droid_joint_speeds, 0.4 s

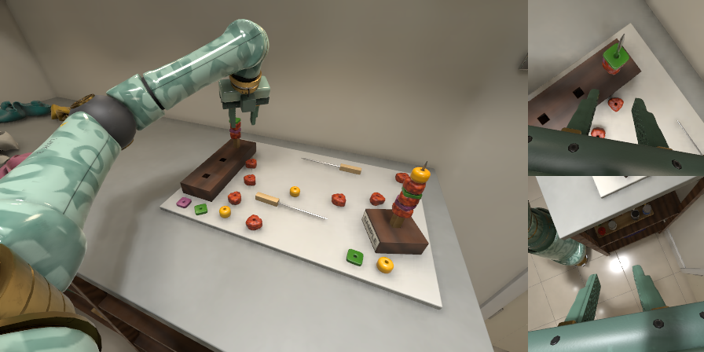R joints 123 53 -81 72 -113 138 -117, 545 -325 248, -4 42 -91, 100 8 0, 44. L joints 105 56 -71 83 111 -132 -56, 610 457 159, 25 34 -90, 82 -57 1, 44. Torso joints 217. Base. Head 38 37. Camera 189 54 405, 63 50 -60, 62 -79 0

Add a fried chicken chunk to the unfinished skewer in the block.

[0.00, 0.00, 0.00, 0.00, 0.00, 0.00, 0.00, 0.60, 0.04, -0.18, -0.28, -0.22, 0.11, -0.14, 0.82, 0.60, 0.000, 0.000, 0.000, 0.000, 0.00, 0.00]
